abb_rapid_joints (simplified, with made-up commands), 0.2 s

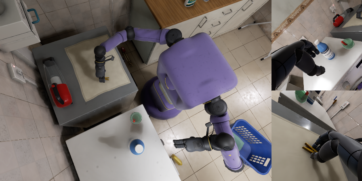R joints 77 44 -49 82 90 -73 -34, 635 -250 18, 4 7 -100, 49 87 8, 12, tips 17 24 106, 26 52 107, 7 52 107. L joints 83 77 -18 135 90 -90 39, 427 312 242, 25 -7 -96, -93 25 -26, 44, tips 17 -10 105, 26 -70 107, 7 -70 107. Torso joints 198. Camera 689 118 990, -22 -19 -96, -89 44 12
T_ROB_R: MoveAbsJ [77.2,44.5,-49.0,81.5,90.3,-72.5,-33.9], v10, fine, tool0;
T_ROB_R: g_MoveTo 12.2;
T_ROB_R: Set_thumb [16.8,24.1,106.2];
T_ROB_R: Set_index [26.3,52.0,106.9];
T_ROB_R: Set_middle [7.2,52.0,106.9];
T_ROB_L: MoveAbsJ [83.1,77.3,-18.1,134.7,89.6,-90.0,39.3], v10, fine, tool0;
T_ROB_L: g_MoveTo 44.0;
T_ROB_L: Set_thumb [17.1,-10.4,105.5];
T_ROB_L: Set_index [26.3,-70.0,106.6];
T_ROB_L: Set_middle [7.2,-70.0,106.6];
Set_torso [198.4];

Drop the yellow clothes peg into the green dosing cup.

T_ROB_R: MoveAbsJ [77.0,44.5,-49.0,81.5,90.3,-72.4,-34.1], v20, fine, tool0;
T_ROB_R: g_MoveTo 0.0;
T_ROB_R: Set_thumb [18.8,44.1,99.2];
T_ROB_R: Set_index [26.3,39.0,100.9];
T_ROB_R: Set_middle [7.2,45.0,103.9];
T_ROB_L: MoveAbsJ [83.2,77.2,-18.1,134.6,89.6,-90.1,39.3], v10, fine, tool0;
T_ROB_L: g_MoveTo 44.1;
T_ROB_L: Set_thumb [17.0,-9.7,105.9];
T_ROB_L: Set_index [26.3,-69.5,106.8];
T_ROB_L: Set_middle [7.2,-69.5,106.8];
